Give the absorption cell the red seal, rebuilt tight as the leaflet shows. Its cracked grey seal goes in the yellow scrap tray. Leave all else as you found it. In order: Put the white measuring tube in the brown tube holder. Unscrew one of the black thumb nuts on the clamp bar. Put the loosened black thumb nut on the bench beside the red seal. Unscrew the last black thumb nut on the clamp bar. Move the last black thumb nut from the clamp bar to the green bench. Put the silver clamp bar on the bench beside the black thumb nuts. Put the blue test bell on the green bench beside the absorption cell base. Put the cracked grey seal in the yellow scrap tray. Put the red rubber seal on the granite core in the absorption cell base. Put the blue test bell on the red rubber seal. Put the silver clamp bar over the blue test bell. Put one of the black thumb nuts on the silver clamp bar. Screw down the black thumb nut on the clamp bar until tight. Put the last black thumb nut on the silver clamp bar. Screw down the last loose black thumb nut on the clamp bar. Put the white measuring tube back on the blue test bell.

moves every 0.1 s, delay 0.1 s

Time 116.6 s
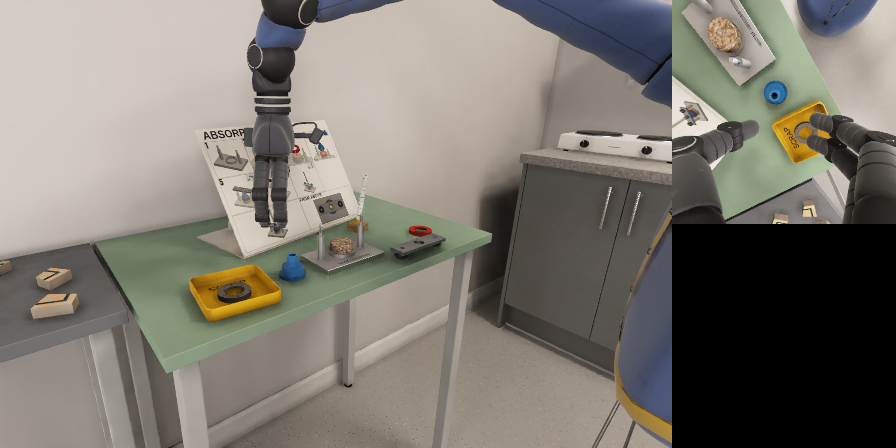C519 R476556424499600500505500400060t500458667i515541669m485541669e567437473

R543499538500484499500e538492533
R542500539500484499500e539493532
R543500538500485499500e540493530
R543499537500485499500e541493528
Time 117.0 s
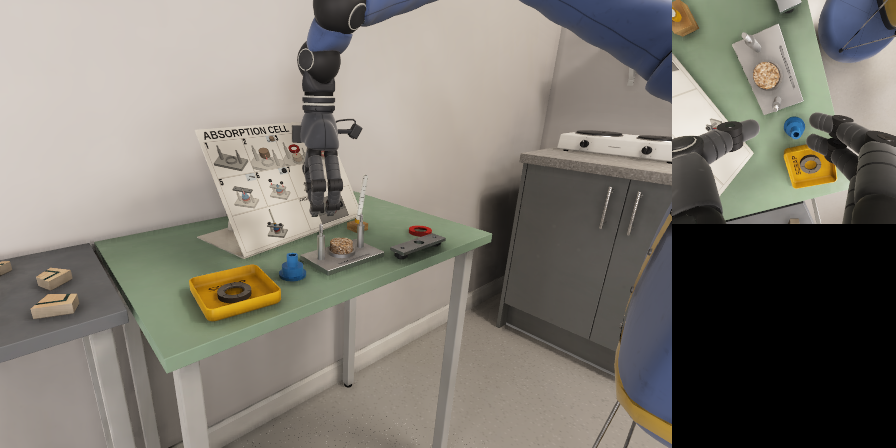C519 R492556439499600500526500403060t500458667i515541669m485541669e584432487

R543498537501484499500e543494527
R543498538501484499500e545495526
R544499538500484499500e546496524
R544499537500484499500e547496522
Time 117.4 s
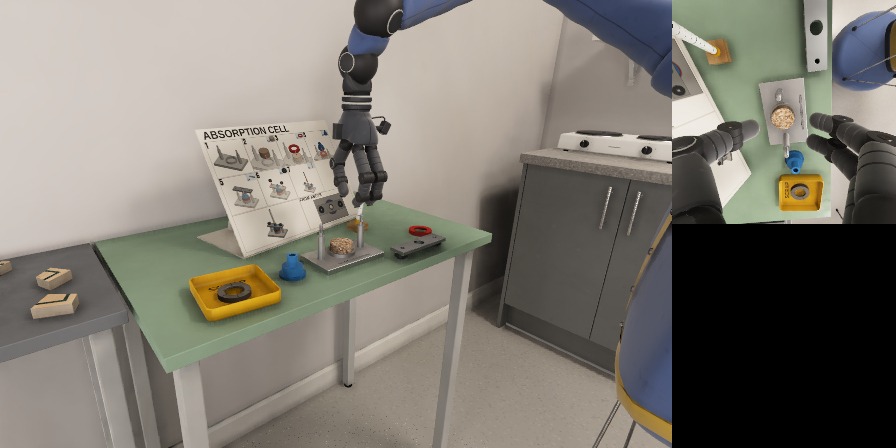C519 R512556457499600500549500413060t500458667i515541669m485541669e603429499

R545499537501485499500e547498521
R545499537501485499500e548499520
R544499537500484499500e549500518
R543499536500484499500e549504518
